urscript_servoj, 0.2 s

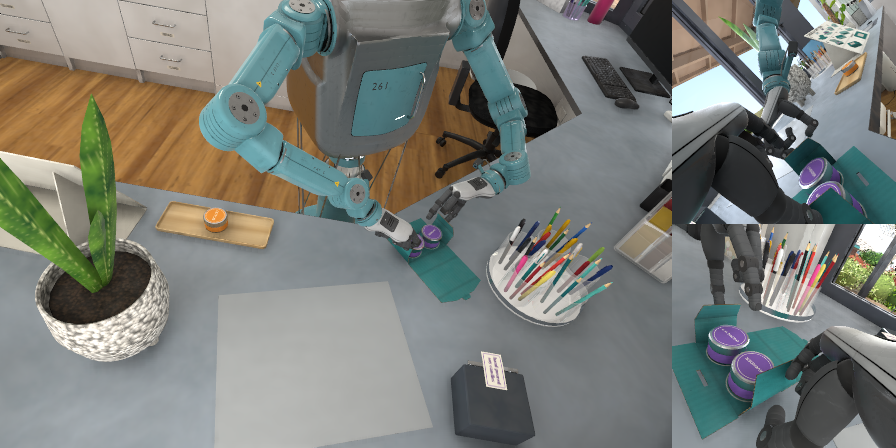R joints 87 51 -121 112 18 -15 85, 433 -118 52, -11 36 -93, 84 53 11, 21, tips 16 22 106, 17 72 108, 6 44 75. L joints 43 32 -53 94 102 -49 -65, 434 8 94, 1 -50 -87, -1 87 -50, 54, tips 15 0 125, 15 -94 125, 7 -44 74. Torso joints 285. Base. Camera 851 -627 773, -54 40 -74, 48 87 12
servoj([1.5187, 0.8912, -2.1140, 1.9519, 0.3225, -0.2623, 1.4858]) # right
rq_move(199) # right
set_thumb([0.016, 0.022, 0.106]) # right
set_index([0.017, 0.072, 0.108]) # right
set_middle([0.006, 0.044, 0.075]) # right
servoj([0.7434, 0.5607, -0.9313, 1.6440, 1.7820, -0.8567, -1.1348]) # left
rq_move(110) # left
set_thumb([0.015, 0.000, 0.125]) # left
set_index([0.015, -0.094, 0.125]) # left
set_middle([0.007, -0.044, 0.074]) # left
set_torso([0.285])
set_base([0.000, 0.000, 0.0000])

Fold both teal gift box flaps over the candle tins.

servoj([1.5282, 0.8765, -2.1259, 1.9444, 0.3199, -0.2430, 1.4688]) # right
rq_move(197) # right
set_thumb([0.016, 0.021, 0.106]) # right
set_index([0.016, 0.072, 0.108]) # right
set_middle([0.006, 0.043, 0.074]) # right
servoj([0.7442, 0.5628, -0.9448, 1.6689, 1.7440, -0.8317, -1.1033]) # left
rq_move(111) # left
set_thumb([0.015, 0.001, 0.125]) # left
set_index([0.015, -0.094, 0.126]) # left
set_base([0.000, 0.000, -0.0001])
